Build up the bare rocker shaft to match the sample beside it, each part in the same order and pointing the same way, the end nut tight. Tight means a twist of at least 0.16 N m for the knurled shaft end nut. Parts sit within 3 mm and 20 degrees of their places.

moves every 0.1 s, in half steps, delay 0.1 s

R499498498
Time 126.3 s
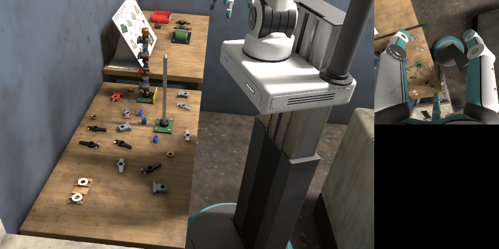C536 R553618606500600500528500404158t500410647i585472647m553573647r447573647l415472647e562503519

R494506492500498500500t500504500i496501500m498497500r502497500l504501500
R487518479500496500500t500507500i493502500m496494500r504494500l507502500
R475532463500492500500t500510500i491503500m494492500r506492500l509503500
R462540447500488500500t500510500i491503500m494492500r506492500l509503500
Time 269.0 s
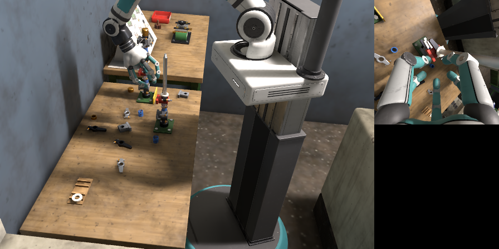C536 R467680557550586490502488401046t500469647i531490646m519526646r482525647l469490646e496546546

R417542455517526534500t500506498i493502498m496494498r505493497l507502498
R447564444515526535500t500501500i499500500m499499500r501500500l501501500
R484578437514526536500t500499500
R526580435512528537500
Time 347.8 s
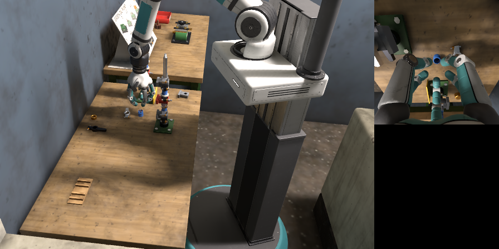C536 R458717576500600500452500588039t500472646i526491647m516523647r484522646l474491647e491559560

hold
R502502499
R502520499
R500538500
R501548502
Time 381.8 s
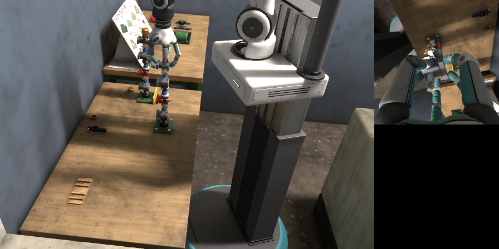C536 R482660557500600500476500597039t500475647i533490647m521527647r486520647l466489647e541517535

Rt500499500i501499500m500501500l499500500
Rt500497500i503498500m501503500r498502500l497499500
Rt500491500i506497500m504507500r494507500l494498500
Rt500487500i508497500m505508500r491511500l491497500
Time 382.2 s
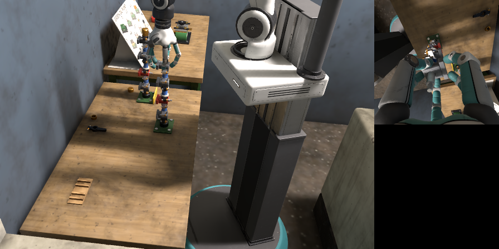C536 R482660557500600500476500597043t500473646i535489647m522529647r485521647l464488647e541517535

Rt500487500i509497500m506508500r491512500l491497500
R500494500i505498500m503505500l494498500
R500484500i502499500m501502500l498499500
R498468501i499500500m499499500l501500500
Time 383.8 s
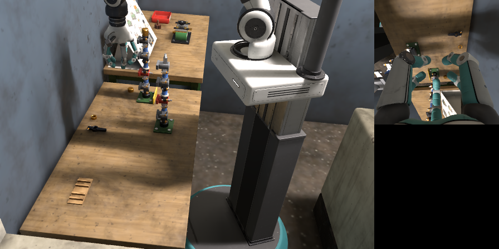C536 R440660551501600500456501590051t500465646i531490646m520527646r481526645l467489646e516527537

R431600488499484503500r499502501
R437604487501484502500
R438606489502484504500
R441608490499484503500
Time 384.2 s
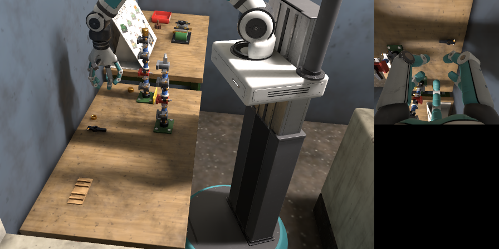C536 R425683548501600500446501584056t500463647i534489647m521529647r479529647l466489646e496543538

R446610491499486503500
R452608493499486503500
R460600496499486503500
R471582497499488503500
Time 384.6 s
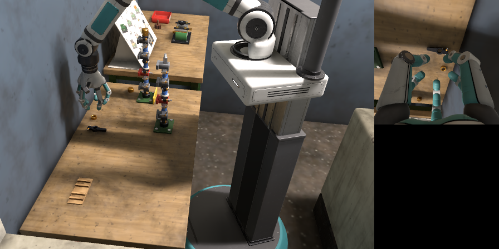C536 R413706546501600500437501577056t500463647i534489647m521529647r479529647l466489646e482565538

R483560497501492502500
R492538497501496502500
R497520499499498503500
hold
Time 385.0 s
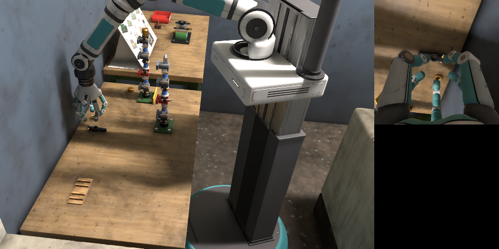C536 R409718546501600500433501574056t500463647i534489647m521529647r479529647l466489646e476579538

R503500501501500502500
R503498501
hold
hold
hold
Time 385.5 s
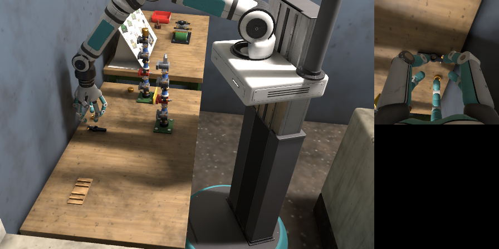C536 R409719546500600500433500574056t500463647i534489647m521529647r479529647l466489646e476579538

hold
R504498500
hold
R502496499
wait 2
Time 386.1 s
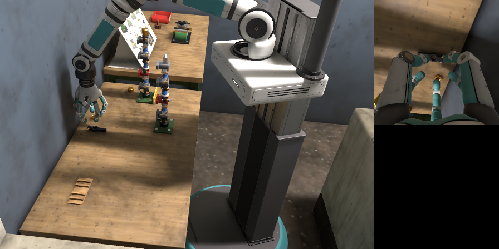C536 R409718546500600500433500574056t500463647i534489647m521529647r479529647l466489646e476579538

R502520499
R502540499
R502548499
R500546500
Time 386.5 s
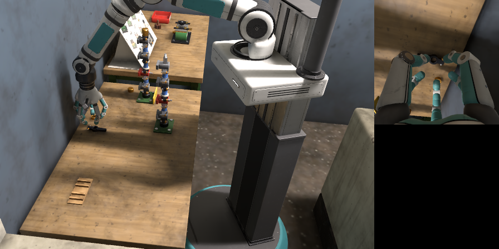C536 R409723546500600500433500574056t500463647i534489647m521529647r479529647l466489646e475583538

R503542501
R501534502
R500524500
R502514499
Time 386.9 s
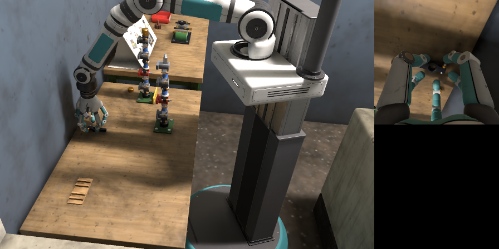C536 R409732546500600500433500574056t500463647i534489647m521529647r479529647l466489646e474591538

R502504499
R503500501
hold
hold
Rt500504500i496501500m498497500r502497500l503501500
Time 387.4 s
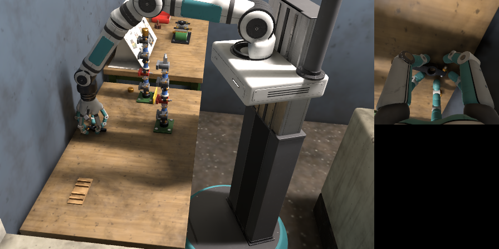C536 R409734546500600500433500574056t500464647i534489647m521529647r479529647l466489646e473593538

Rt500506500i495502500m497496500r503496500l504502500
Rt500506500i495502500r503496500l504502500
Rt500506500i495502500m497496500r503496500l505502500
Rt500506500i495502500m497496500r503496500l505501500
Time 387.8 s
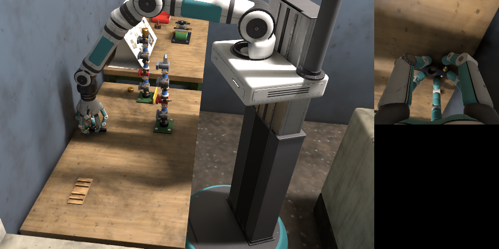C536 R409734546500600500433500574046t500469647i530490647m519526647r482526647l469490647e473593538

Rt500506500i495502500m497496500r503496500l505501500
Rt500506500i495502500m499500500r503496500l505501500
Rt500501499i495502500r503496500l501500500
Ri494501500r503495500
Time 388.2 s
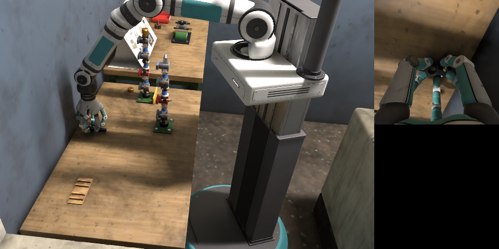C536 R409734546500600500433500574039t500473648i524492647m518525647r485521647l473491647e473593538

Ri494501500r503495500
Ri494502500m500499500r503495500
Ri494502500r504495500
Ri494502500r504495500
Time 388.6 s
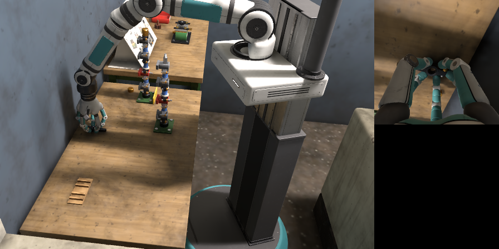C536 R409734546500600500433500574035t500472647i518494647m518525647r488516647l473491647e473593538

Ri494502500r504495500
Ri498501499m499498499r501498499l501501499
Rt500505498i494502496m496494497r504495496l507502497
Rt500509496i489504493m493490495r507491493l512504495
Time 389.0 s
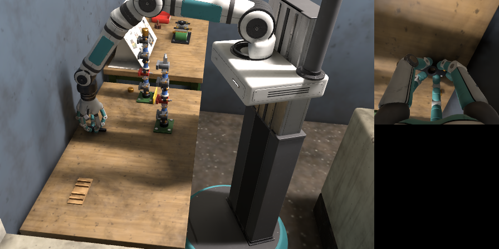C536 R409734546500600500433500574033t500472647i514495648m518524647r490513648l473491647e473592538

R504492498t500510495i487505492m492489494r508489492l513504494
R504480498t500509496i489504493m493490495r507490493l512503495
R504458503500498500500t500508497i490504494m493491496r507491494l511503496
R509436509500496500500t500507497m494492496r507492494l510502496
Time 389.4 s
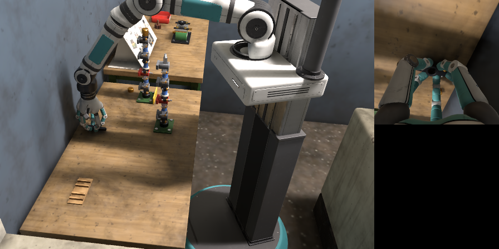C536 R409732546500600500432500574030t500474646i513495646m517523646r491512646l474492646e474591538

R518414518500488500500
R532400528500476500500t500507497i491503495m494492497r506492495
R544392538500464500500
R550392542499454498500
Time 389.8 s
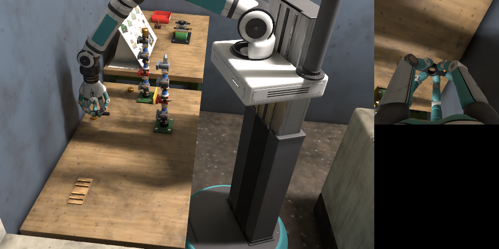C536 R414713550499600500423499564030t500474646i513495646m517523646r491512646l474492646e478574540

R554392540499450498500
R557394538501450497500
R562396534502448499500
R565396530500448500500
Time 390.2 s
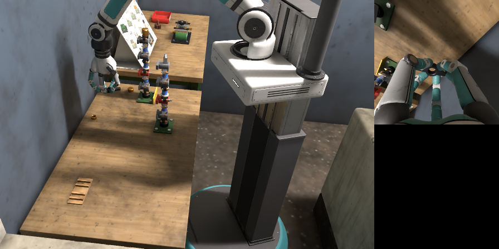C536 R426690559499600500405499532030t500474646i513495646m517523647r491512647l474492646e490553544

R566398529499448498500
R571400529501448497500
R578404525501448497500m495492496l509501496
R583408518501448497500
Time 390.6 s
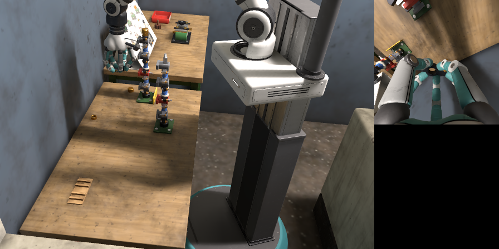C536 R441668565499600500400499493030t500474646i513495646m517523647r491512647l474492646e507535544

R589414511502448499500
R595418506502448499500r507493495
R601424496499448498500
R606434484499450498500
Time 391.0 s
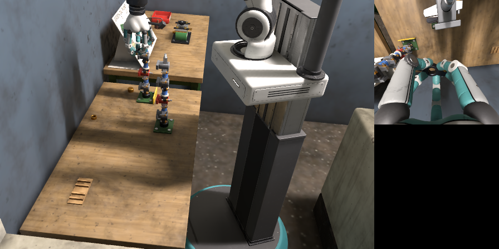C536 R460650567499600500410499456030t500474646i513495646m517523646r491512647l474491646e529521540

R604454472501452497500
R595476461501454497500
R572496457499462498500
R544508459499472498500
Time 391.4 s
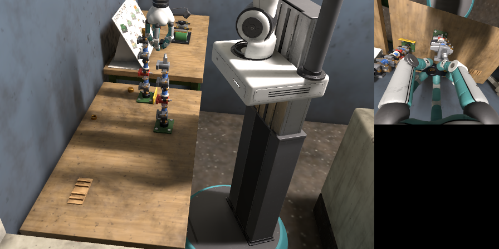C536 R482642560499600500431499428030t500474646i513495646m517523646r491512647l474491646e552515531

R520510469501482497500
R505506484
R502502495499498498500
hold
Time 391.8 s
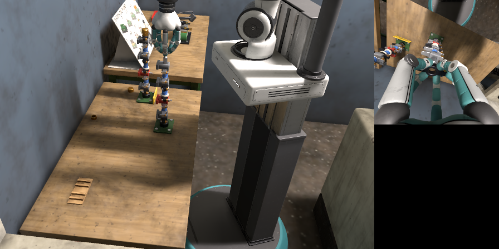C536 R486644554500600501439500421030t500474646i513495646m517523646r491512647l474491646e558515529

hold
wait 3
R498500501
hold
R499500503
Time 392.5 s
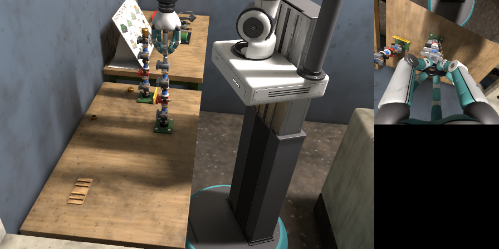C536 R486644554500600500439500421030t500474646i513495646m517523646r491512647l474491646e557515529

hold
Ri492504496m494493497
R502498499501498502500
R502500499501486502500t500506498i493504496m495494497l508501497
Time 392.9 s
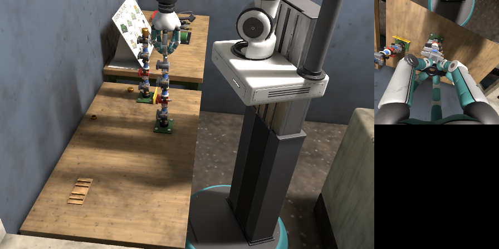C536 R486645555500600500439500421030t500474646i514495646m517523646r491512647l474491646e557515529

R504502500500478500500r506494496
R503508501499484498500t500505498i493503496
R500512500
R498514501l507500498
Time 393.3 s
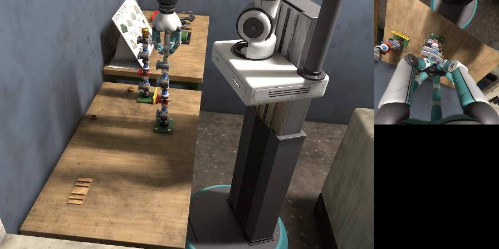C536 R486646554500600500449500414031t500473647i514495647m517523647r491512647l474491646e557515529

R499516503m496494497
R501518502i494503496
R500518500
R500520500
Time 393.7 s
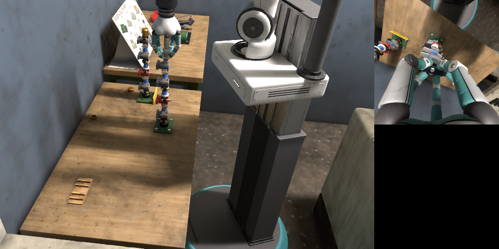C536 R486649554501600500449500414031t500473647i514495647m517523646r491512647l474491647e553515530

R503524501
R503520501
R503514501t500504499i495502498m497496499r504496497l506501498
Rt500501499i498501499m499499499r501499499l502500499
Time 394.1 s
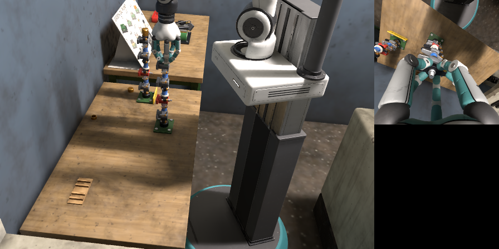C536 R486654554500600500449500414031t500473647i514495646m517523646r491512647l474491647e549515532

Rt500499500i501500500m500501500r500501500l499500500
R500498500
R500500500t500499500i501500500m501500500r500501500
Rt500499500i501500500m501501500l499499500
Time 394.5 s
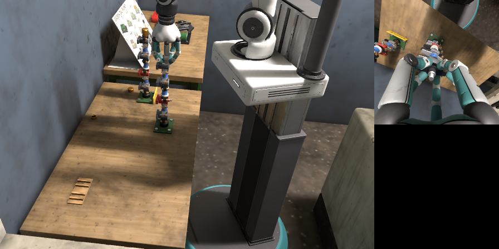C536 R486655554500600500449500414034t500472647i515495647m517524647r490514647l472491647e548516532

Rt500497500i503499500m502502500r498502500l497498500
Rt500494500i508497500m504505500r495506500l494498500
Rt500491500i514495500m505508500r491512500l492497500
Ri517495500r490514500l493498500
